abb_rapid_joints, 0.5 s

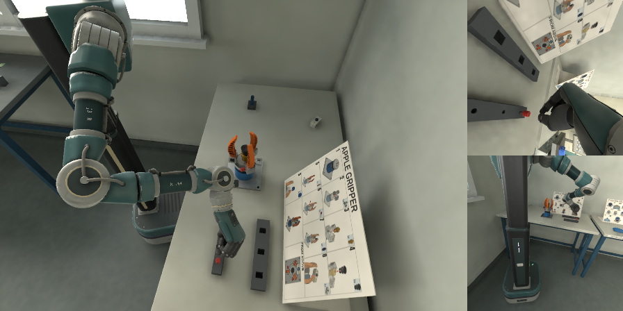R joints -29 66 2 102 10 -86 56, 276 -596 893, -52 -43 -74, 66 -75 -4, 0, tips 15 39 125, 17 53 126, 6 44 74, -10 40 66, -21 39 60. Torso joints 815. Base. Camera 268 -827 1653, 12 60 -79, 98 -21 -1
MoveAbsJ [-28.9,65.6,1.6,101.6,10.2,-85.5,56.1], vmax, fine, tool0;
g_MoveTo 0.0;
Set_thumb [15.1,39.5,124.6];
Set_index [16.5,52.6,125.9];
Set_middle [6.4,43.6,73.9];
Set_ring [-10.3,39.8,66.3];
Set_little [-21.2,38.9,59.7];
Set_torso [814.9];
Set_base [0.0,0.0,0.0];

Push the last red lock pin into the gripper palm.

MoveAbsJ [-26.8,64.1,-1.2,100.0,7.6,-85.7,57.0], vmax, fine, tool0;
g_MoveTo 2.2;
Set_thumb [15.0,28.2,124.5];
Set_index [14.7,65.3,127.0];
Set_middle [6.4,43.6,73.6];
Set_ring [-10.2,40.0,65.4];
Set_little [-21.4,39.0,59.2];
Set_base [0.1,0.1,0.0];
